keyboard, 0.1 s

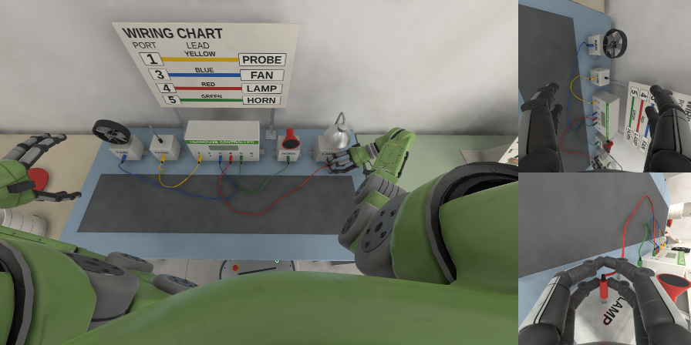R 299 729 395, -76 64 -8, -64 -77 0, 0, tips 19 -5 145, 18 5 145, -18 10 146, -18 -14 146. L -488 429 232, 1 71 71, 4 -71 71, 126, tips 18 74 147, 18 -74 147, -18 -74 147, -18 74 147. Base. Head -9 63. Camera 778, 0 89 45, 100 0 0

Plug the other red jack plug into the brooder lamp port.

-
